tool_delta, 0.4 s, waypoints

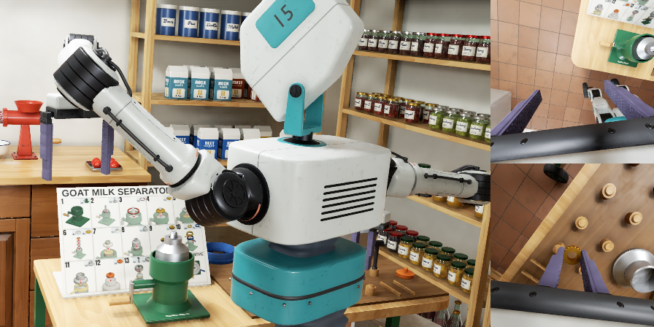R 388 630 1803, 1 100 0, -83 0 56, 33. L -335 322 1371, 0 100 0, 73 0 69, 128. Base. Camera 1530, 2 20 98, 100 -8 0

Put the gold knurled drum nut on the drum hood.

R601574468500500448467 L500500500 B500500500
